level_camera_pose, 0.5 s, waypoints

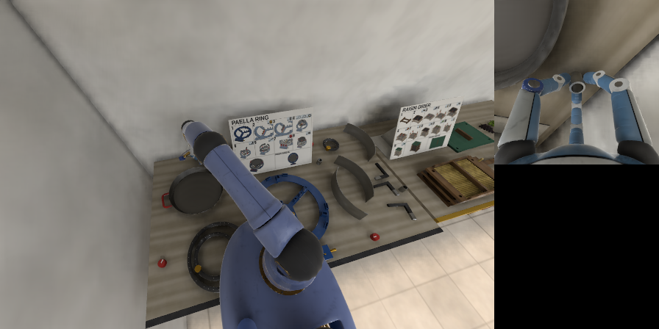R -259 781 610, -6 99 12, -34 -14 93, 24, tips 0 -19 147, 18 11 147, -18 10 147. Base. Camera 807, 0 81 59, 100 0 0
R435695402494599512466486593024t500500500i500500500m500500500 B500500500

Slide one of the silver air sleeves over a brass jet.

R435695402494599512466486593005t500510496i488493495m512493494
